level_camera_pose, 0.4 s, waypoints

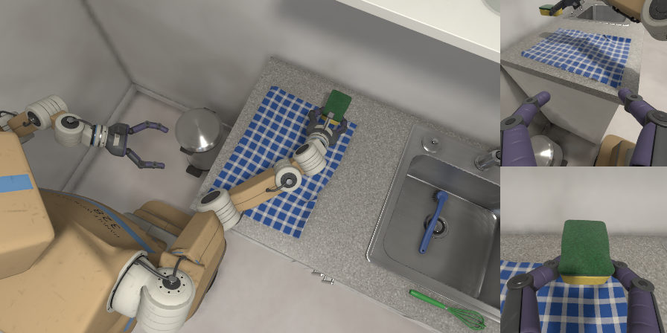R 260 923 448, 42 48 77, 88 0 -47, 41, tips 0 -29 146, 0 29 147. L -243 901 332, 88 47 -1, -2 0 -100, 92, tips 0 55 146, 0 -54 147. Camera 1956, 1 96 29, 100 -1 0
R565731362542548577588500453041t500500500i500500500 L439725333588547499498500400092t500500500i500500500

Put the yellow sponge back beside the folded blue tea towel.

R569732346539548579590500456023t500505499i500492498 Li500499500
